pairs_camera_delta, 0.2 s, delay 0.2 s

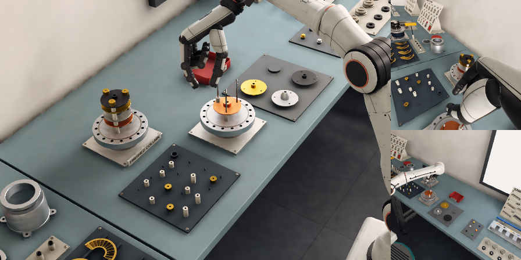R 22 -128 1509, 6 96 27, -100 6 2, 11, tips 21 43 176, 21 90 178, 9 62 105, -14 58 93, -30 57 83. Base. Camera 1079, -5 -75 -66

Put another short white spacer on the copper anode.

position x=-50 y=+84 z=-21 rotation rx=+1.0 ry=+10.3 rz=+9.5 grip=+1 thumb thumb_x=+0 thumb_y=+0 thumb_z=+0 index index_x=+0 index_y=+0 index_z=+0 middle middle_x=+0 middle_y=+0 middle_z=+0 ring ring_x=+0 ring_y=+0 ring_z=+0 little little_x=+1 little_y=-1 little_z=+1 | base forward=+0 left=+0 turn_left=+0.0
